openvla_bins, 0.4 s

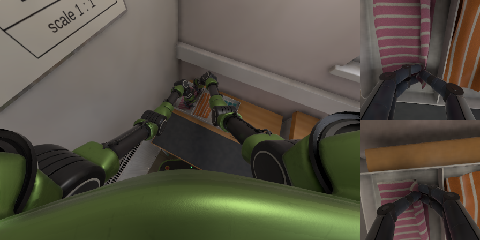R 155 -258 1037, 8 22 97, 89 42 -17, 0, tips 0 -7 143, 12 5 145, -12 6 146. L 76 -118 974, 2 33 94, 89 42 -17, 0, tips 0 7 143, 12 -6 145, -12 -6 145. Base. Head -3 66. Camera 877, 0 -40 -91

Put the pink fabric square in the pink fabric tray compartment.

128 128 128 128 128 128 0 128 128 128 128 128 128 128 128 128 127 128 127 128 128 128 0 128 128 128 128 128 128 128 128 128 128 128 128 128 128
